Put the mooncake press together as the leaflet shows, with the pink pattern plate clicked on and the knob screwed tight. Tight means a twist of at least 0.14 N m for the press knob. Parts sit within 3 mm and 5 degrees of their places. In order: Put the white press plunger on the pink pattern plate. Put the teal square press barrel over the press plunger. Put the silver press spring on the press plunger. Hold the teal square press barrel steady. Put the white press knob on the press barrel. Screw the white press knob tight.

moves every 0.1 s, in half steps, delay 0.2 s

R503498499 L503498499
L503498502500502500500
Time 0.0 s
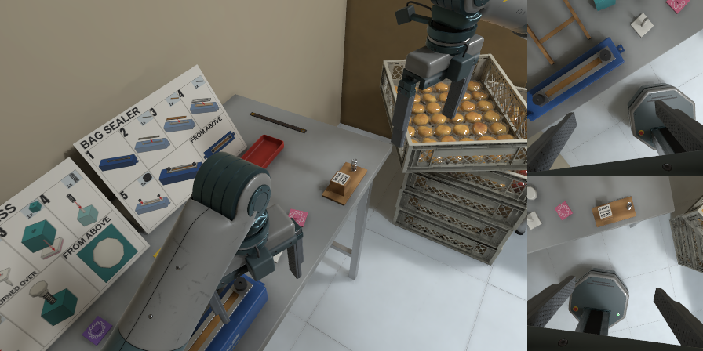C546 R565621388500600500586500551128e636591415 L482642316500600500586500551128e446612249

L503500507500504500495e499498509
Re496502500 L504506517500508500500e500490512
L504510528500514500495e501484517
Re497506501 L504516543500520500500e500482526
L506520555502526501493e502484539
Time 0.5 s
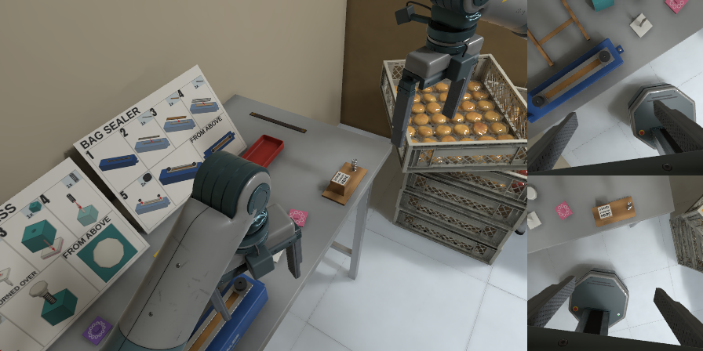C546 R565621388500600500586500551128e635591415 L482642317500600500587500549123e446612250

L505524564502532501500e503478544
L505526569502534501494e504476547
L503528572502536501500e505478550
L503530575502536501494
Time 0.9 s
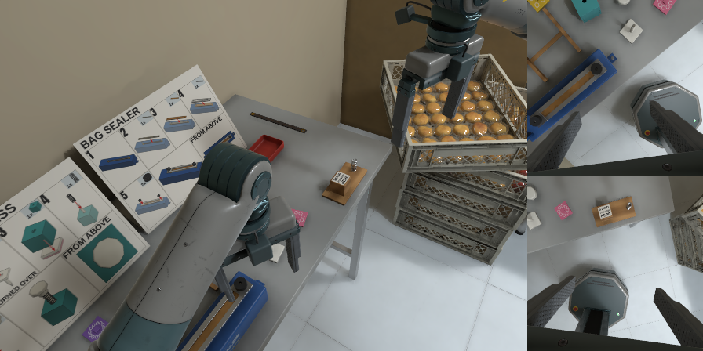C546 R565621388500600500586500551128e635592415 L482646325500600500593500538111e446609255

L505532576502538501500
L507532577502538501494
L507532577502538501500
L507530577500538500494
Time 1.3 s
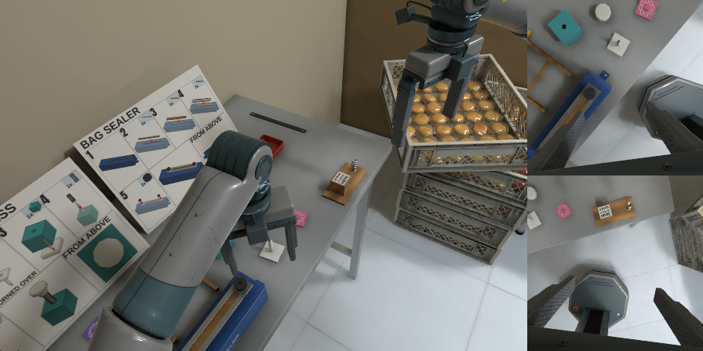C546 R565621388500600500586500551128e635591415 L482651337500600500598500518099e446606264

L505532576502538501500
L503534575502538501494
L503538572502536501500
L500540568502536501494
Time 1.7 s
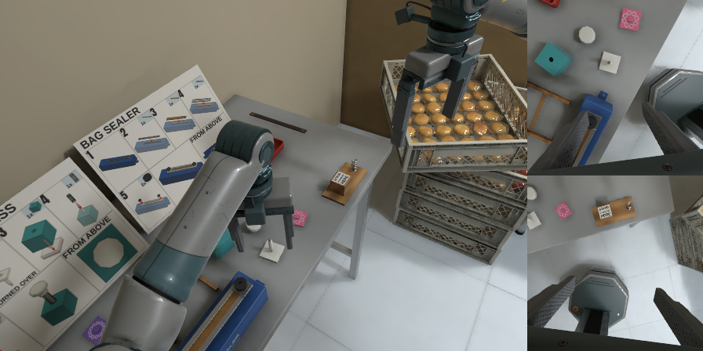C546 R565621388500600500586500551128e635591415 L482656349500600499600500497087e448609275

L503548560502536501500
L501552552502536501497
L504552540502532501500
L503548530502528501500e511520528
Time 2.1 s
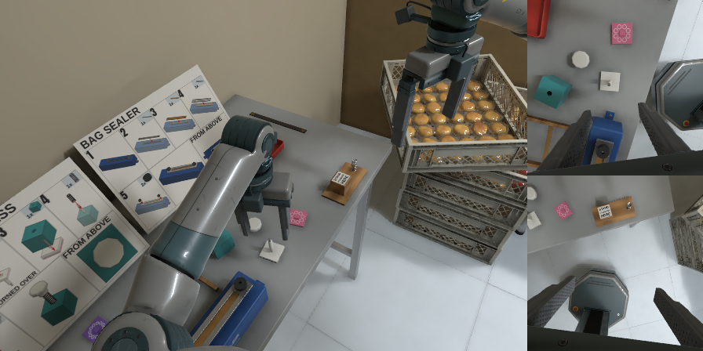C546 R565621388500600500586500551128e635591415 L482663361500600499597499477075e451613284

L504538521502522501500
L501526514502516501500
L502514508
hold
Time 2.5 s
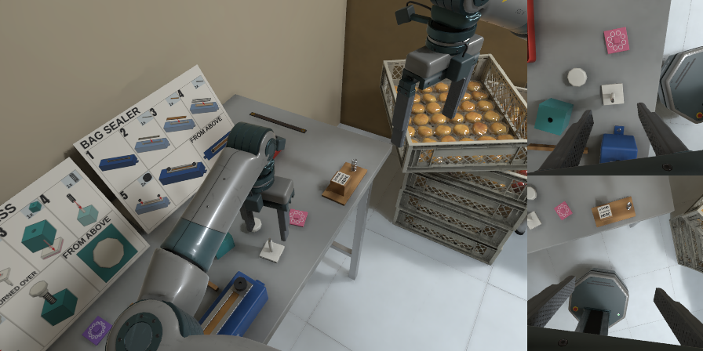C546 R565621388500600500586500551128e635591415 L482671367500600500592500461072e452616288

hold
hold
hold
hold
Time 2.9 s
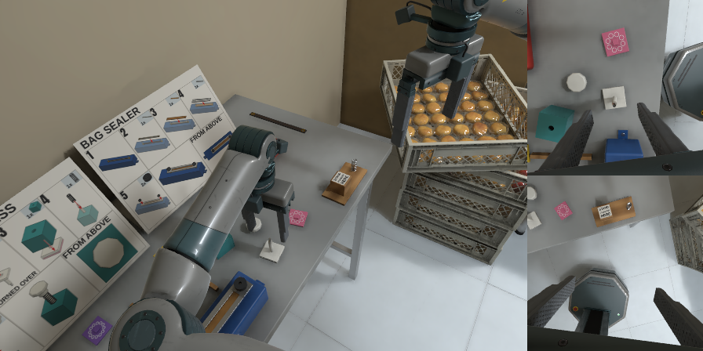C546 R565621388500600500586500551128e635591415 L482673368500600500590500457072e453617289

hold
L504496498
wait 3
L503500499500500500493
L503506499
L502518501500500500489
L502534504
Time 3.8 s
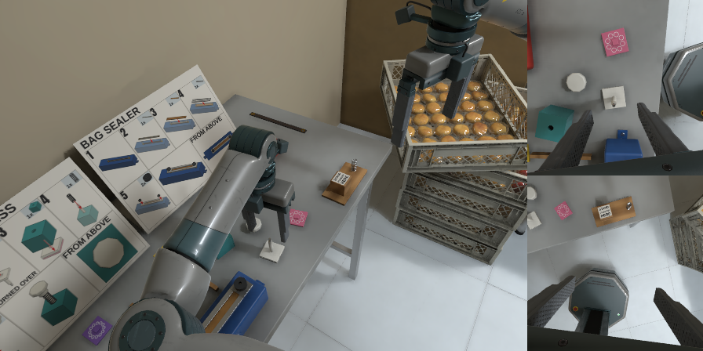C546 R565621388500600500586500551128e635591415 L482673368500600500590500457065e452617289

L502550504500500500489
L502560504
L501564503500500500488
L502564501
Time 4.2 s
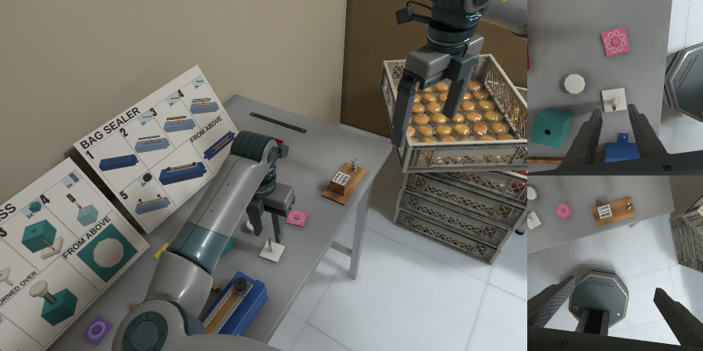C546 R565621388500600500586500551128e635592415 L482678368500600500590500457043e453620289

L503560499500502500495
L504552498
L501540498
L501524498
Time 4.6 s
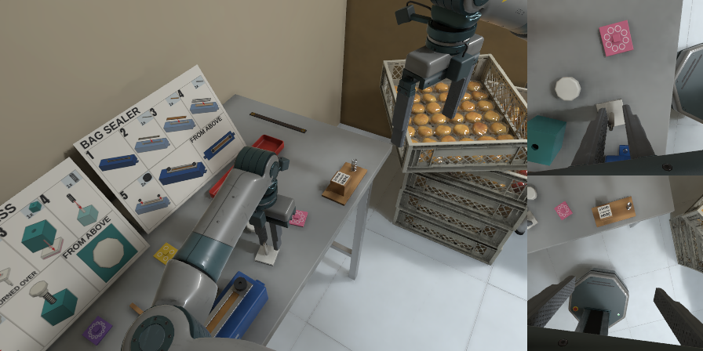C546 R565621388500600500586500551128e635591415 L482688369500600500590500457026e453625289

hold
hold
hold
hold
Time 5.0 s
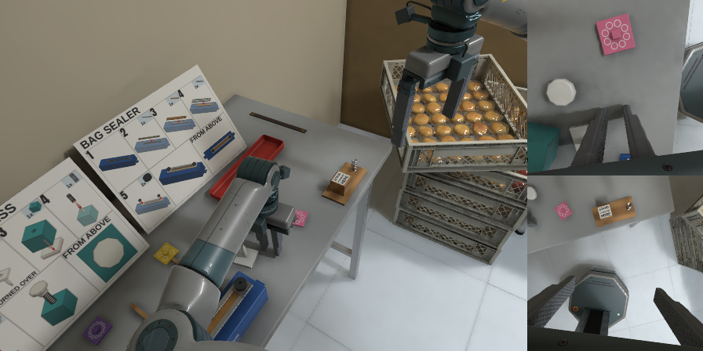C546 R565621388500600500586500551128e635591415 L482694369500600500590500457026e454628289

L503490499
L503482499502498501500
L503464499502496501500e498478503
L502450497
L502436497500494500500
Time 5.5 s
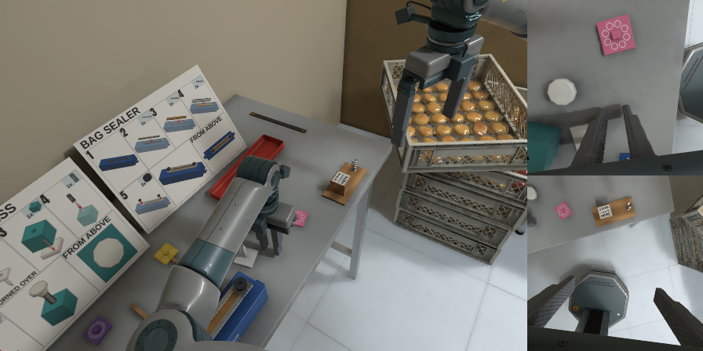C546 R565621388500600500586500551128e635591415 L482692369500600500590500457026e454628288

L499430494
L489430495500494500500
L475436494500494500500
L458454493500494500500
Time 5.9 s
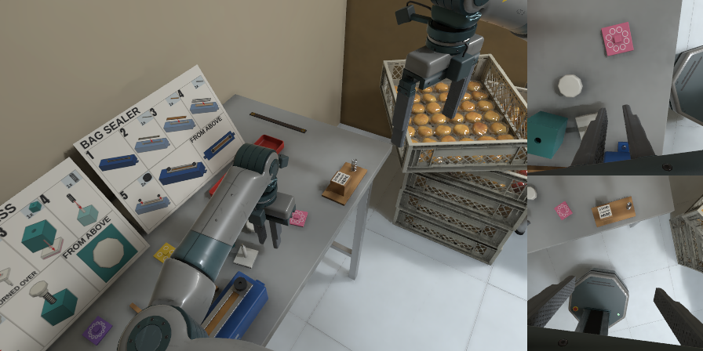C546 R565621388500600500586500551128e635592415 L482683368500600500591500460026e453623288

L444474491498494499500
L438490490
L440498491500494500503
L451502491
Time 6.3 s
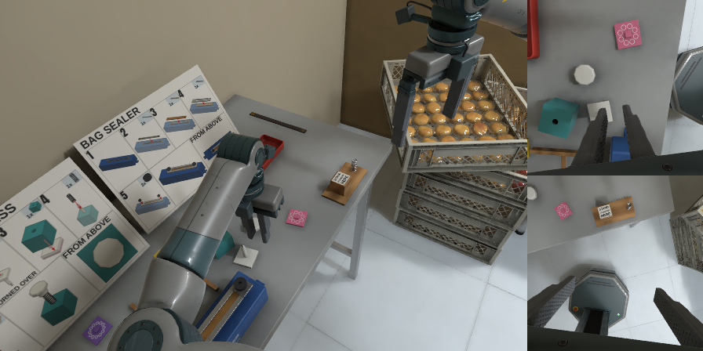C546 R565621388500600500586500551128e635592415 L475676367500600500593500463026e452619286

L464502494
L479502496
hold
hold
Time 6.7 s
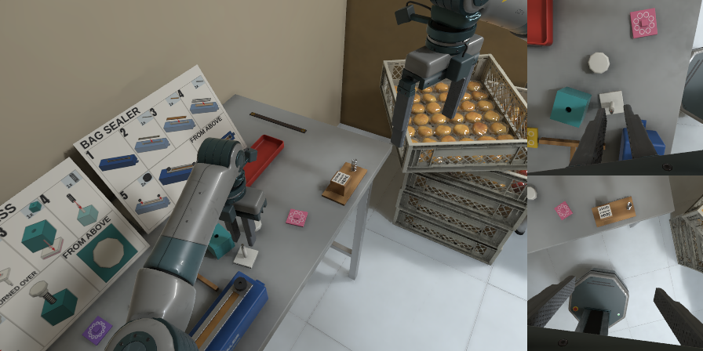C546 R565621388500600500586500551128e635592415 L467677366501600500593499465029e451619283

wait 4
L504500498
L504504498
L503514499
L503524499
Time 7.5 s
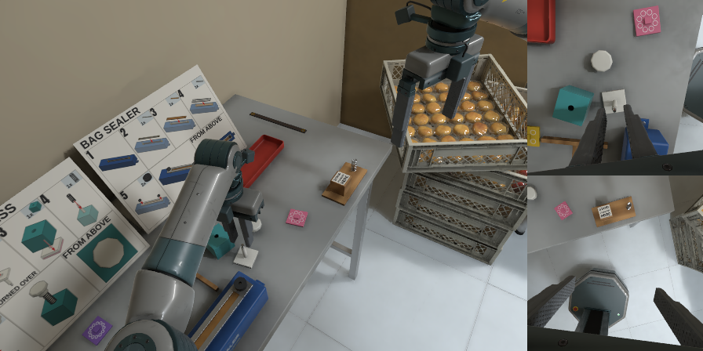C546 R565621388500600500586500551128e635592415 L466677366500600500594500465029e450619282

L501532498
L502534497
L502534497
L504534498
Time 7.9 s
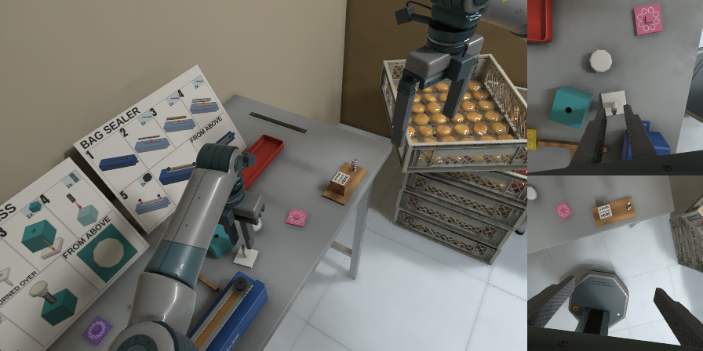C546 R565621388500600500586500551128e635592415 L466680366500600500594500465029e451621282

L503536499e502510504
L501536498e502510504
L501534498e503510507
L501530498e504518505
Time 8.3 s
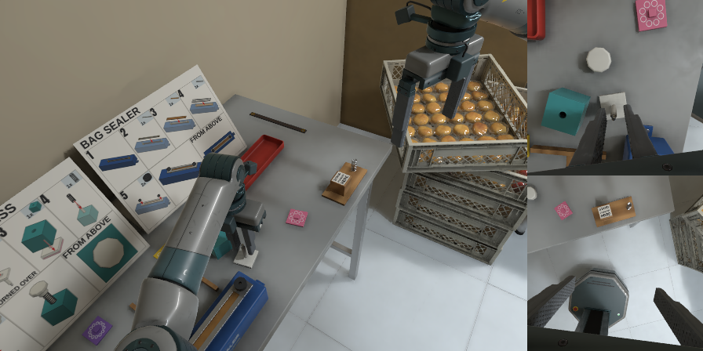C546 R565621388500600500586500551128e635592415 L466686366500600500594500465029e451623282

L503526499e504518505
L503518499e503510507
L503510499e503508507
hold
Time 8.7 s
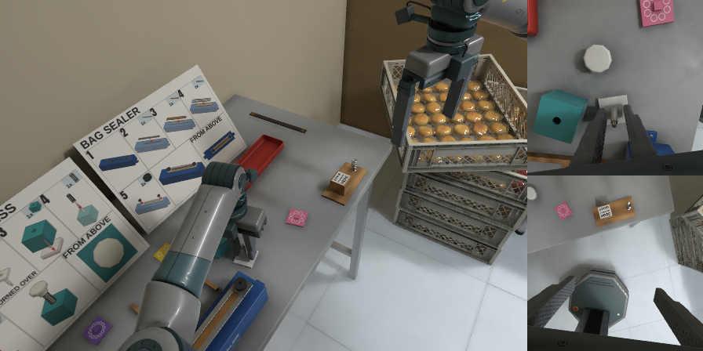C546 R565621388500600500586500551128e635591415 L466692366500600500594500465029e451625282

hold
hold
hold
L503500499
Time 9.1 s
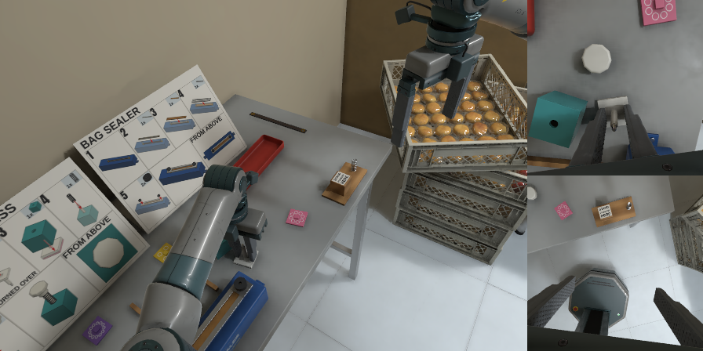C546 R565621388500600500586500551128e635591415 L466693366500600500594500465029e451626282

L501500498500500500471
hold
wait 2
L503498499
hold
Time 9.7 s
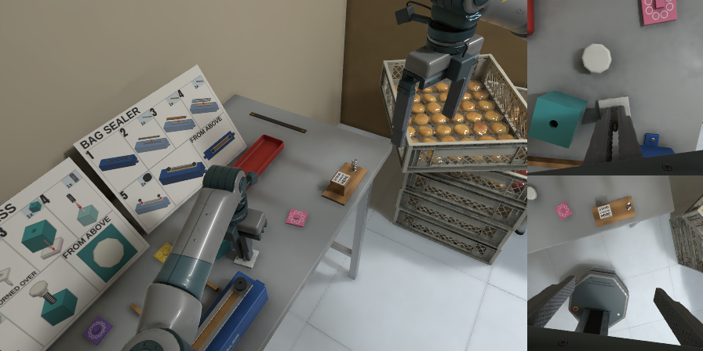C546 R565621388500600500586500551128e635591415 L466694366500600500594500465009e451626281

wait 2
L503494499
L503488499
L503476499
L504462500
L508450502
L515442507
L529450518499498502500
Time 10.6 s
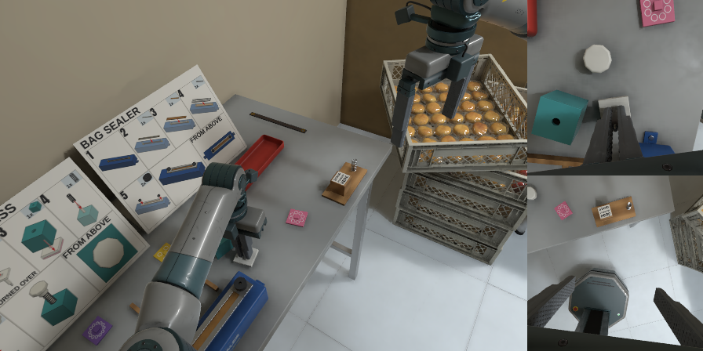C546 R565621388500600500586500551128e635591415 L466691366500600500594500465009e451625282

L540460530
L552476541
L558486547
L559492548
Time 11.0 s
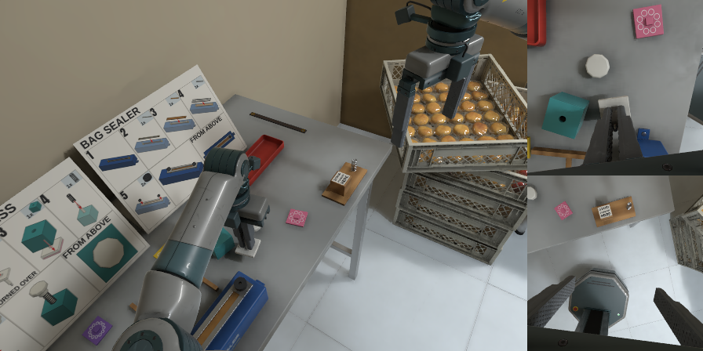C546 R565621388500600500586500551128e635591415 L469683368500600500594500465009e452622285

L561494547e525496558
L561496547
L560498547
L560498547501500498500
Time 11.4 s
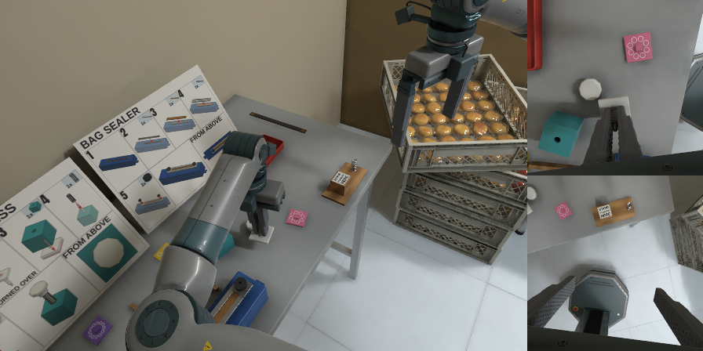C546 R565621388500600500586500551128e635591415 L478682376500600499594500465009e455622294

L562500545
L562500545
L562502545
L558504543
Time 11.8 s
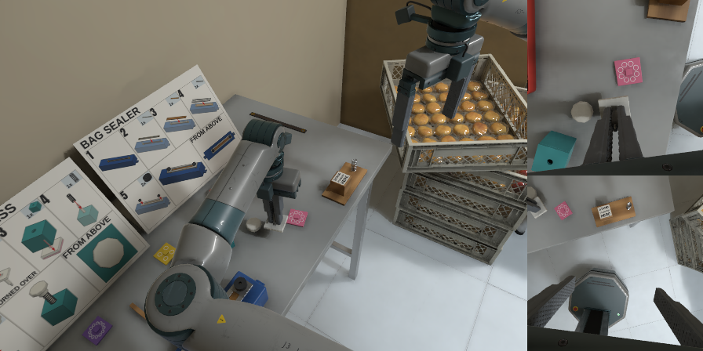C546 R565621388500600500586500551128e635592415 L487682384500600500594500466009e460621303

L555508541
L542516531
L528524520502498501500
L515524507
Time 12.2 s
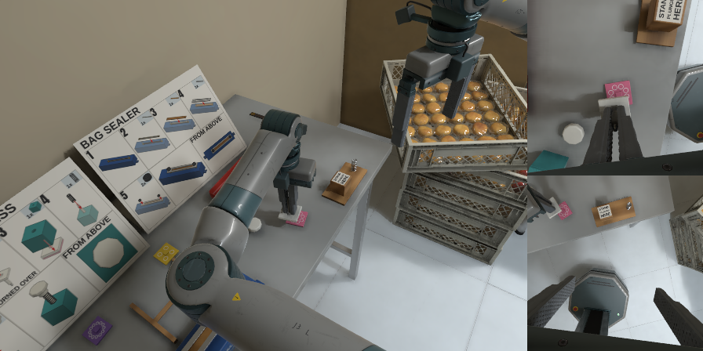C546 R565621388500600500586500551128e635592415 L496683391500600500594500466009e465622312

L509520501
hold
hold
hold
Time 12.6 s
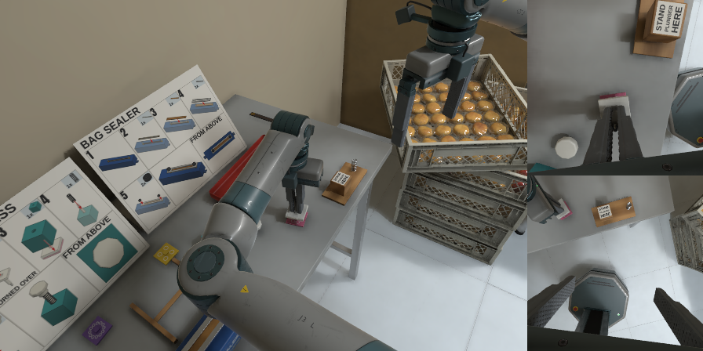C546 R565621388500600500586500551128e635592415 L500687393500600500594500466009e467625315

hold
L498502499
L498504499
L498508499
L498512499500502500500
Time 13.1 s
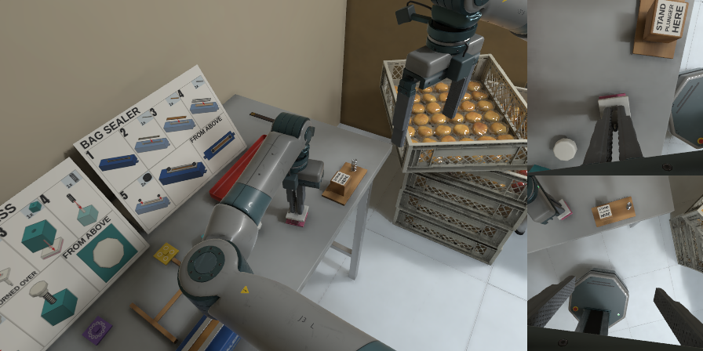C546 R565621388500600500586500551128e635592415 L500687394500600500594500466009e467625315

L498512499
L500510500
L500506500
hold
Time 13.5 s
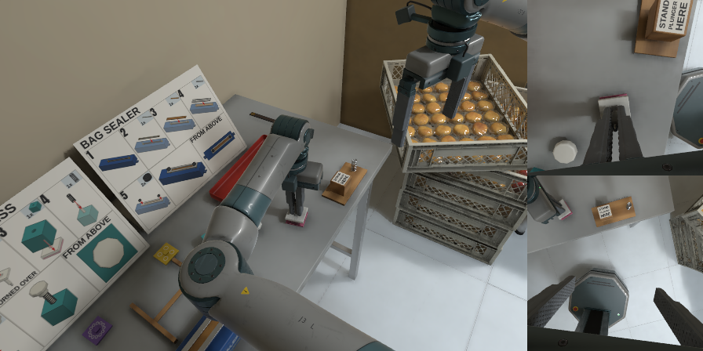C546 R565621388500600500586500551128e635592415 L499689394500600500594500466009e468626315

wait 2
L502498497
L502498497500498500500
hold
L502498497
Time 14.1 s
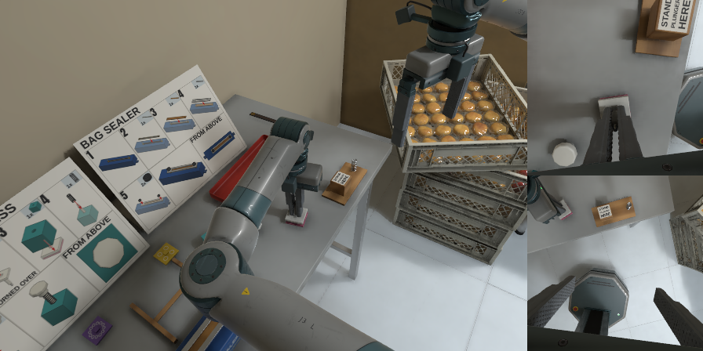C546 R565621388500600500586500551128e635592415 L499691394500600500594500466009e468627315

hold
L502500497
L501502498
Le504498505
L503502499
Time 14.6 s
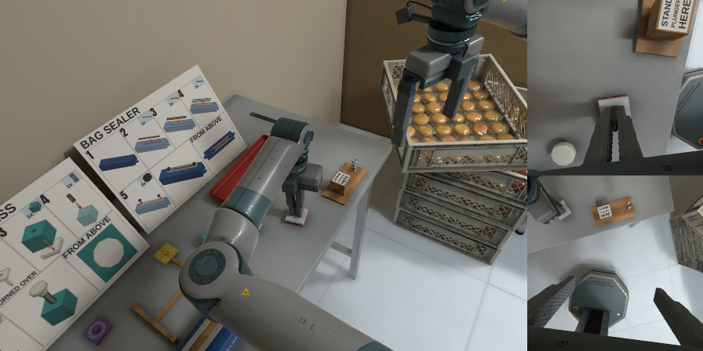C546 R565621388500600500586500551128e635592415 L499691393500600500594500466009e468627314

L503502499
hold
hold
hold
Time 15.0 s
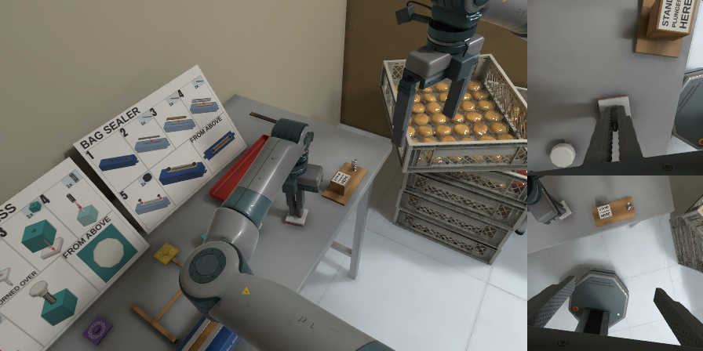C546 R565621388500600500586500551128e635591415 L499691394500600500594500466009e468627314

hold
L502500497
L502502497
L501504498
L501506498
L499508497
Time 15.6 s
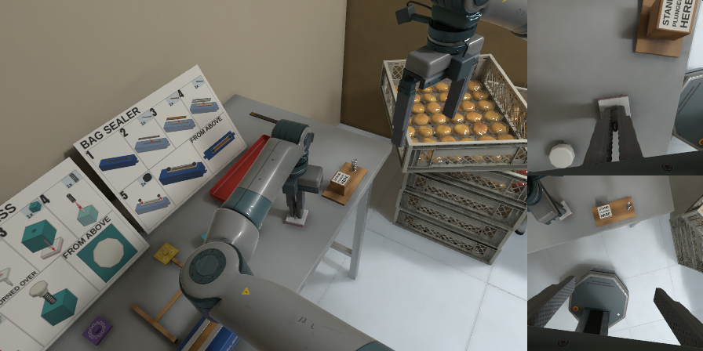C546 R565621388500600500586500551128e635591415 L499692393500600500594500466009e468627314

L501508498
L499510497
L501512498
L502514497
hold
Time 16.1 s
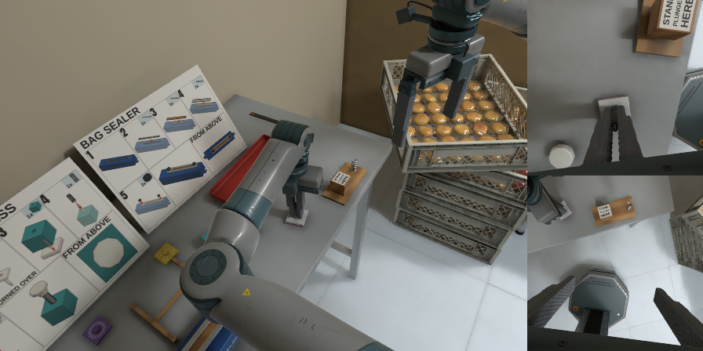C546 R565621388500600500586500551128e635591415 L499692393500600500594500466009e468627314

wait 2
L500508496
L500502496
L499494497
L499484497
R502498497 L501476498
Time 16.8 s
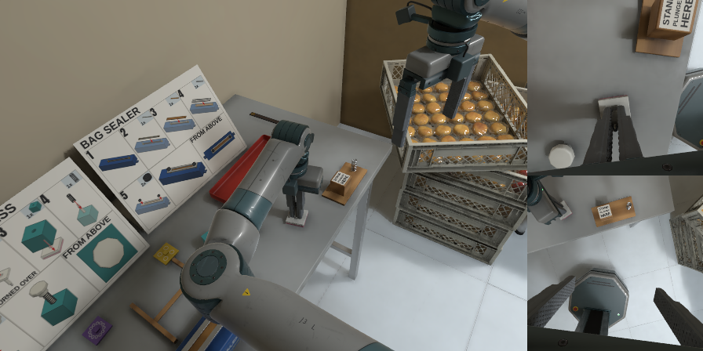C546 R565621388500600500586500551128e635592415 L499692393500600500594500466009e468627314

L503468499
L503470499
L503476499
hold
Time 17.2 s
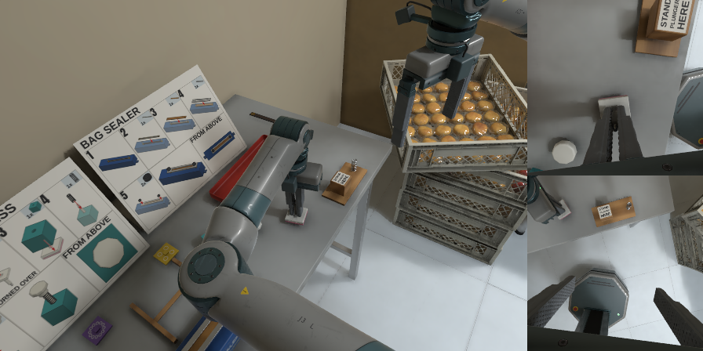C546 R565621388500600500586500551128e635591415 L499689393500600500594500466009e467626314

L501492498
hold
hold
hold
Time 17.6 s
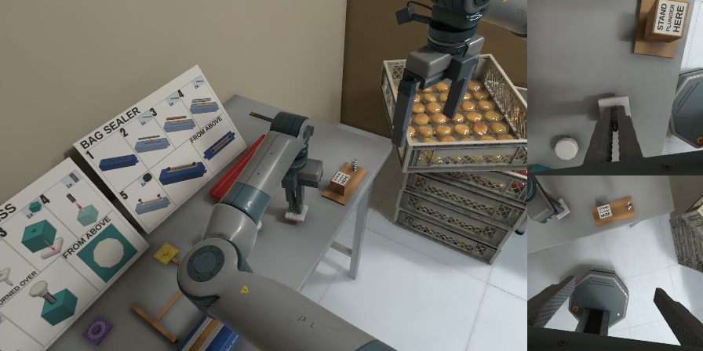C546 R565621388500600500586500551128e635591415 L499687394500600500594500466009e467625315

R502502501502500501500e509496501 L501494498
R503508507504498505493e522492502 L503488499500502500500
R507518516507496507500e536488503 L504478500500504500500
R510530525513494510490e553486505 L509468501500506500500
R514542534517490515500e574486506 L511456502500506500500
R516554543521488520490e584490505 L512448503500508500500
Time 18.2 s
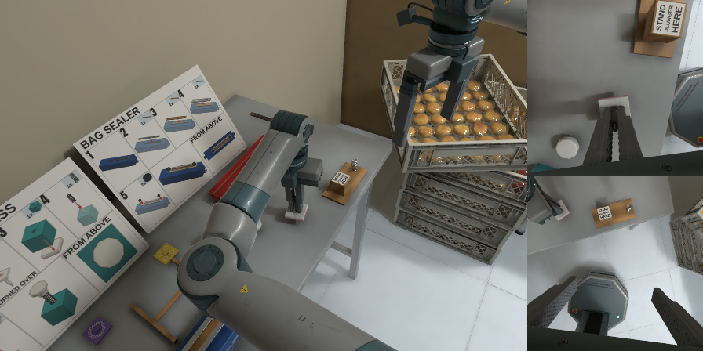C546 R565623389498600502586500552121e638590416 L499686394500600500594500466009e467624315

R519562549524486522500e592508507 L516442508500510500500
R522566551526486523491 L525442513500510500500
R520568552526484523500 L536452522500510500500
R517568553525484525491 L547466527500510500500
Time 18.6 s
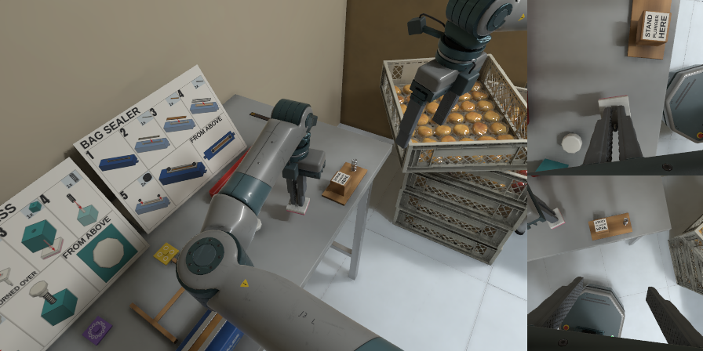C546 R567631395489599512582503557103e650588416 L501679394500600500592500462009e468620316

R511570554526484526500 L551480531499510502500e540480546
R510570553526486526490 L553488533500510500500e539484543
R503572549527486524500 L554494534502510501500
R495574546527486524491 L556496535502510501500
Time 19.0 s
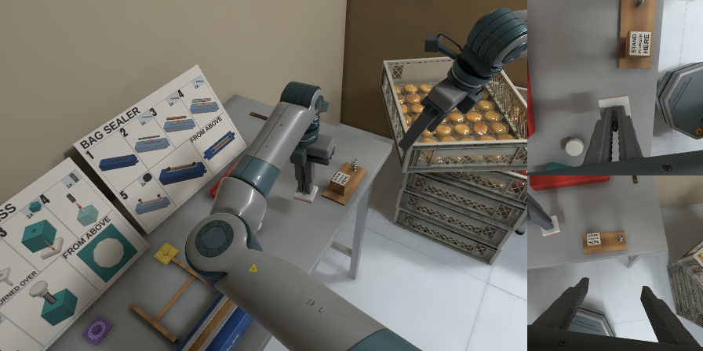C546 R569642404475594523577505564085e664597418 L507672399500600500590500456009e472617322

R485576543527484524500 L556496535502512501500
R478574540527484524491 L556496535500512500500
R471574536527484524500 L556498535501510498500
R463574534527486524491 L556498535501510498500
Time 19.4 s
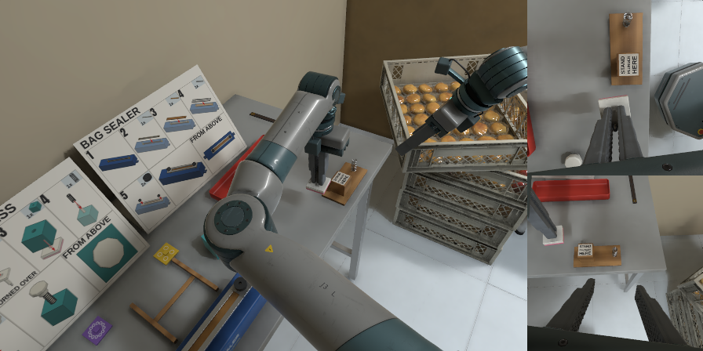C546 R569654413460585534571505571066e675609418 L516672405500600500587500451009e479615329

R459572529527486524500 L553502533503510499500
R459568524526486523495 L550504529502510501500
R464558520522488521500 L545510523502508501500
R472548515519490519500 L536514518500508500500
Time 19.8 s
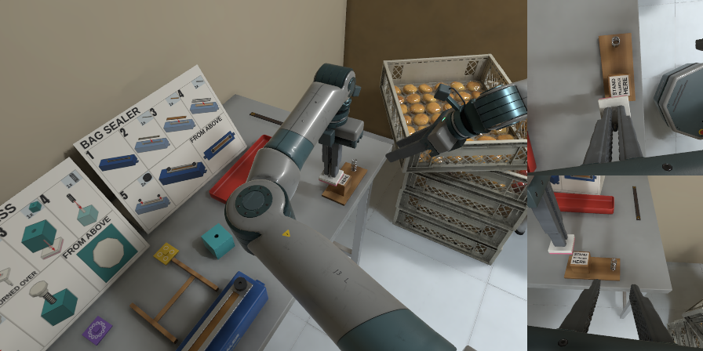C546 R564666419447574542564503577048e680622416 L525672411500600500584500446009e486615335

R479534511515492514500 L524514510
R486524508511494509500 L515512507
R491512504
hold
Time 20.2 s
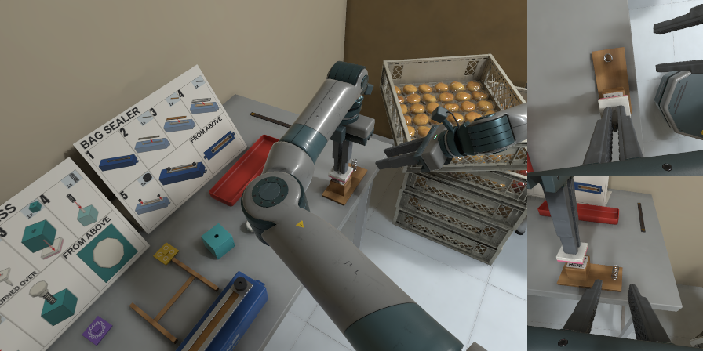C546 R559675422437563546559501581043e683633414 L531674414500600500582500443009e492616339

hold
hold
hold
hold
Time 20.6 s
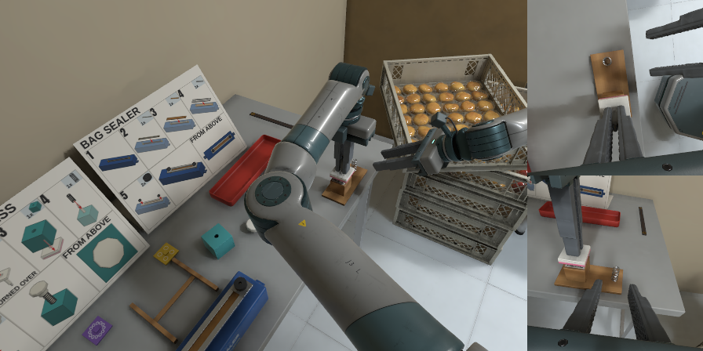C546 R558677423435560546558500582043e683635413 L532675415500600500582500442009e493616340

hold
R499496494 L498498496
hold
hold
L499498494
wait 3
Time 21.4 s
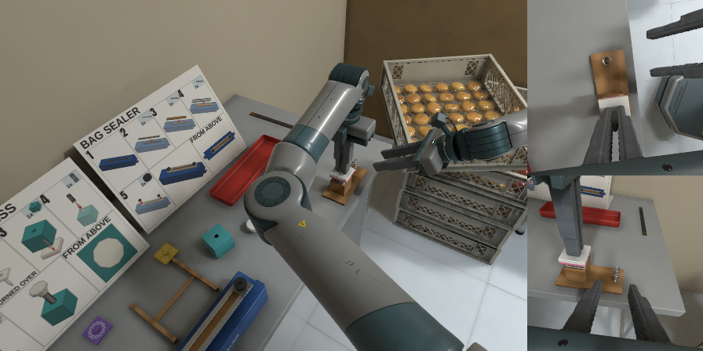C546 R558676422435560546558500582043e683635413 L532675415500600500582500442009e493617340

L498500499
L497504501
L497508501
L498512499
L498514499
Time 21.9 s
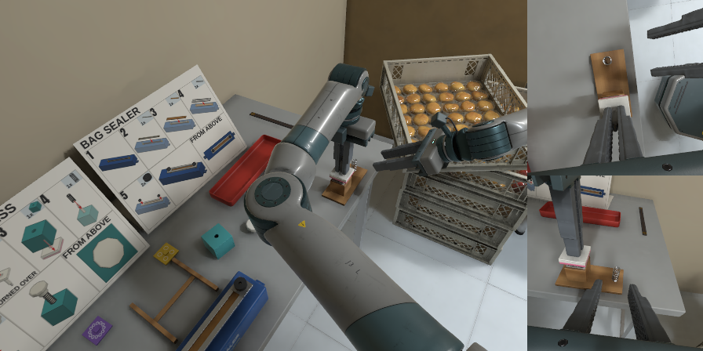C546 R558676422435560546558500582043e683635413 L532676415500600500582500442009e493617340

L498514496
L498512496
L498508496
L499504497
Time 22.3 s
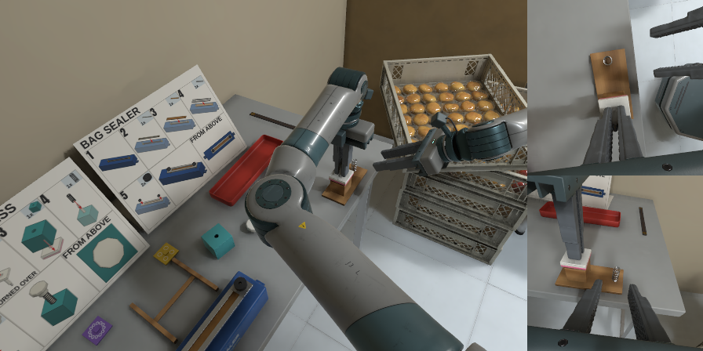C546 R558676422435560546558500582043e683635413 L531678415500600500582500442009e493618340

hold
hold
L500500500
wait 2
L501502498
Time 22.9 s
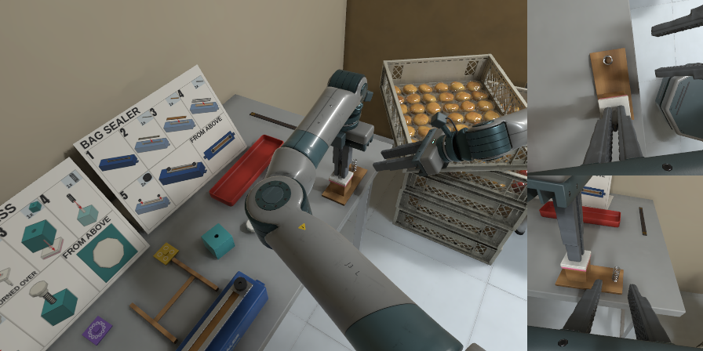C546 R558676422435560546558500582043e683635413 L531679415500600500582500442009e493619339

L499502497
hold
hold
L499500497
L499498497500500500536
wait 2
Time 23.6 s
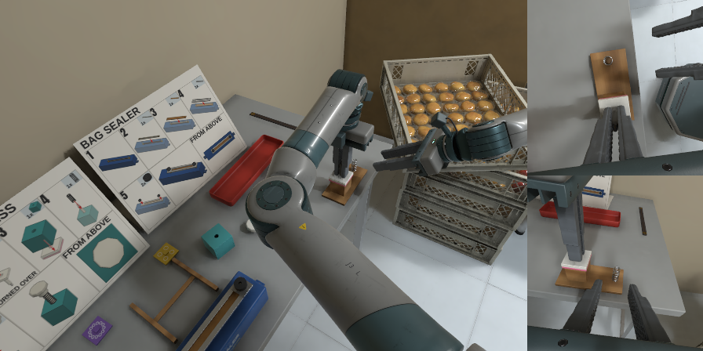C546 R558676422435560546558500582043e683635413 L531679416500600500582500442009e493619340

hold
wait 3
L499494497
L500488500500500500505
L500474500
